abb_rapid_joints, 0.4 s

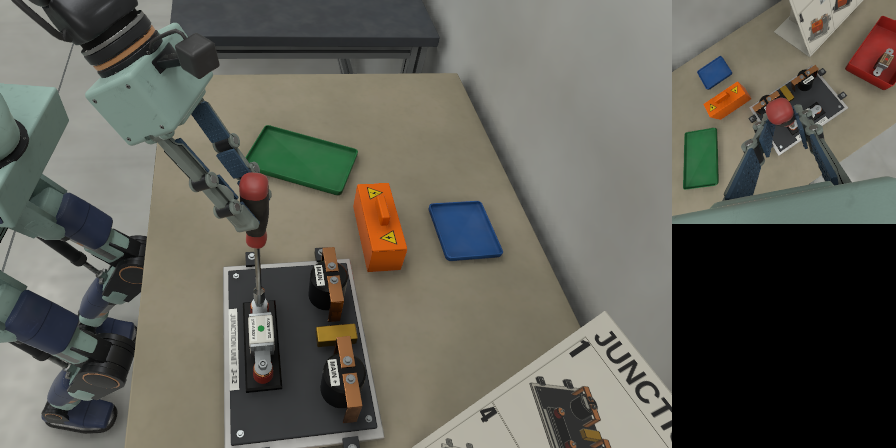R joints 17 0 -16 109 15 39 -30, 495 -247 251, 53 -15 -83, -22 -97 3, 32. Torso joints 296. Camera 555 -620 674, 7 63 -77, 100 0 9
MoveAbsJ [17.4,0.3,-15.7,109.5,15.4,39.0,-30.2], vmax, fine, tool0;
g_MoveTo 32.5;
Set_torso [295.7];

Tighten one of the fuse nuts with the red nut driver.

MoveAbsJ [17.5,0.1,-15.7,110.0,16.0,38.6,-31.8], vmax, fine, tool0;
g_MoveTo 0.5;
